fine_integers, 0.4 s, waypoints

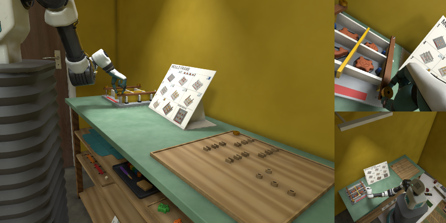R 509 -405 874, 1 1 -100, 12 -99 -1, 11, tips 17 29 124, 15 64 125, 6 45 63, -10 42 57, -22 41 51. Base. Camera -813 -346 1126, 93 -25 -27, -25 -97 5
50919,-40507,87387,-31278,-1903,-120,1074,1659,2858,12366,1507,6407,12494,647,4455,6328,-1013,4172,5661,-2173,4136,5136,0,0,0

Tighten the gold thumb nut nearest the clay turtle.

50914,-40460,87343,-29534,10631,-74,0,1906,5518,11325,2016,3538,11233,646,4517,6257,-943,4097,5713,-2157,4199,5065,0,4,5
